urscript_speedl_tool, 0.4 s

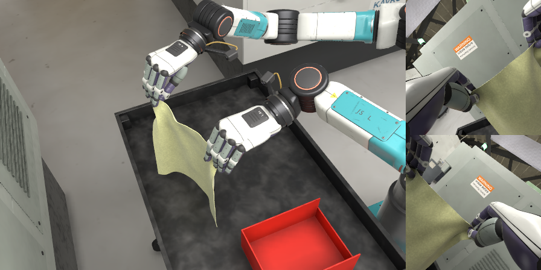R -144 579 632, -45 83 -33, -53 -54 -65, 0, tips 17 48 120, 21 62 122, 4 49 124, -13 50 120, -28 52 107. L -20 592 470, -50 85 -18, 73 52 45, 0, tips 18 -48 121, 21 -62 122, 3 -49 123, -13 -51 120, -28 -52 107. Camera 1698, -6 74 67, 100 8 0

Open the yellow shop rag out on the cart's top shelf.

speedl(in_tool([-0.022, 0.000, 0.025, 0.03, 0.15, 0.24]), a=5) # right
rq_move(255) # right
set_thumb([0.000, 0.000, 0.000]) # right
set_index([0.000, 0.000, 0.000]) # right
set_middle([0.000, 0.000, 0.000]) # right
set_ring([0.000, 0.000, 0.000]) # right
set_little([0.000, 0.000, 0.000]) # right
speedl(in_tool([-0.006, -0.034, 0.009, 0.02, -0.21, 0.04]), a=5) # left
rq_move(255) # left
set_thumb([0.000, 0.000, 0.000]) # left
set_index([0.000, 0.000, 0.000]) # left
set_middle([0.000, 0.000, 0.000]) # left
set_ring([0.000, 0.000, 0.000]) # left
set_little([0.000, 0.000, 0.000]) # left
